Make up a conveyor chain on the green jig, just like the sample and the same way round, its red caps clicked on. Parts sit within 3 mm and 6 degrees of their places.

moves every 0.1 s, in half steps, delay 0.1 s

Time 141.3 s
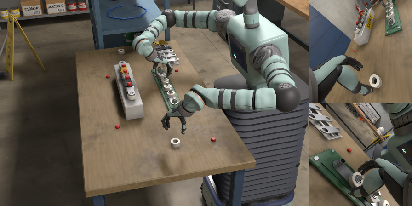C532 R499722676499600500598501520050t512508605i520571606m505571605e511668730 L509715544500600501586501450054t513494605i520427606m506427605e598660511

R500450503500498500500 L501532501500470500500e493500501
R491446520500490500500 L501524501500476500500e493510501
R482452536501480499500 L501514501499484501500
R472466549501472499500
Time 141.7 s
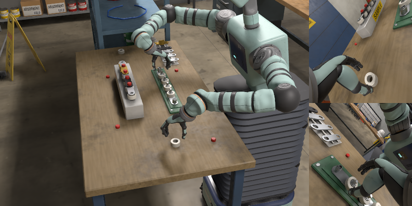C532 R497713678499600500597501525050t512508605i520571606m505571605e511662731 L509721544500600501594500467054t513494605i520427606m506427605e598660511

R464480561500466500500 L504500502500498500500
R460488565500462500500
R458492567500462500500
R459492564501462501500
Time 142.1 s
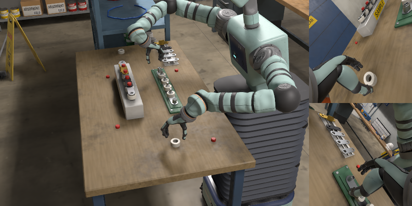C532 R488709691501600499587500549050t512508605i520571606m505571605e513651731 L509722544500600501595501469054t513494605i520427606m506427605e599660511

R460492565501462501500t500499500i500501500m500501500 L501496501
R458492567501462501500
R461492567501462501500
R460494568501462501500
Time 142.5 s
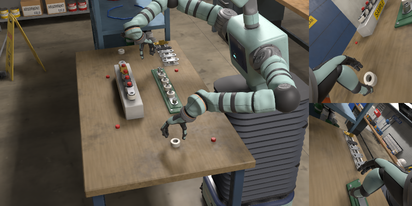C532 R479708705501600499570500572052t512507605i520571606m505571605e515644732 L509722544500600501595500469054t513494605i520427606m506427605e598660511

R458498567501460501500
R460498568501460501500
R463496568501462501500
R461496570501462501500
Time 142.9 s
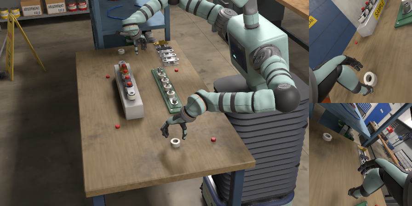C532 R469707719501600499546500589052t512507605i520571606m505572605e517641735 L509722544500600501595500469054t513494605i520427606m506427605e598660511

R461496570500462503500i500501500m500501500
R460498568500462503500
R460500565501462501500t500499500
R460498565501460501500
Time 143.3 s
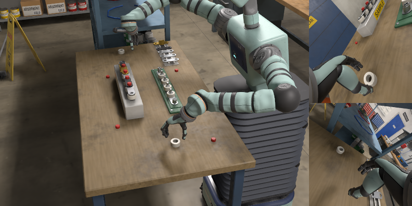C532 R460707734501600499520500598053t512507605i520572606m505572605e520641740 L509722544500600501595501469054t513494605i520427606m506427605e599660511

R461498567500460503500
R461500570500462503500
R461502570501462501500
R461506567501462501500
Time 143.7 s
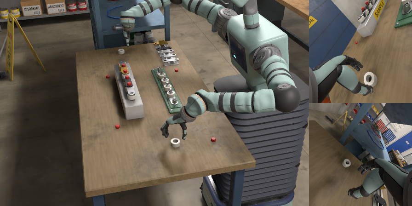C532 R450707748501600500491500600054t512506605i520572606m505572605e523643744 L509722544500600501595501469054t513494605i520427606m506427605e598660511

R459508564500462503500
R460510562500464503500
R466512557500468503500t500499500i500501500m500501500
R476512542500476503500
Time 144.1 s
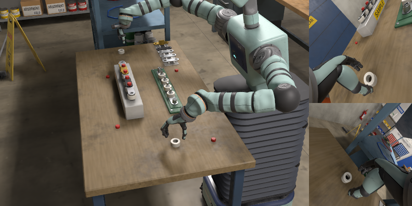C532 R441710762502600500464501593054t512506605i520572606m505572605e524648747 L509722544500600501595500469054t513494605i520427606m506427605e598661511

R487512524500484503500
R495508510
R500500503501498501500
hold
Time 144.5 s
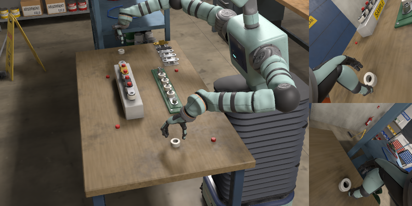C532 R438712767501600500455501590055t512506605i520573606m505573605e523651748 L509722544500600501595500469054t513494605i520427606m506427605e598660511

hold
hold
hold
L503504500t500497500i500504500m500504500
L503512500i500501500m500502500
